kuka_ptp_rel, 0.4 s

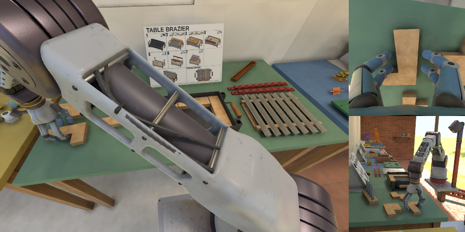R joints -56 54 66 0 60 48, 700 589 29, 0 0 -100, 99 14 0, 66, tips 18 -41 146, 18 41 147, -18 41 147, -18 -41 147. Torso joints 355. Base. Camera 308 180 503, 65 -9 -76, -14 -99 0

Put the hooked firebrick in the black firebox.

PTP_REL {A1 0.12, A2 0.78, A3 -0.24, A4 0.52, A5 -0.26, A6 -0.39}
GRIP(66.8)
